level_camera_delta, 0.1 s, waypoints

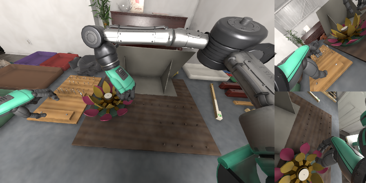R -45 288 267, -20 98 9, 89 22 -40, 22, tips 15 28 124, 23 66 126, 6 65 125, -10 40 66, -21 39 60. L -347 332 226, 15 91 39, -33 42 -84, 58, tips 15 -10 124, 24 -84 125, 6 -83 126, -10 -41 66, -21 -39 60. Base. Camera 428, 4 70 71, 100 -6 0

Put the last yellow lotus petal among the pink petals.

R520480490500515500529t500484500i500516500m500517500r500500499l500500500 L498494498500500500528t500516500i500484500m500484500r500500500l500499499 B500500500
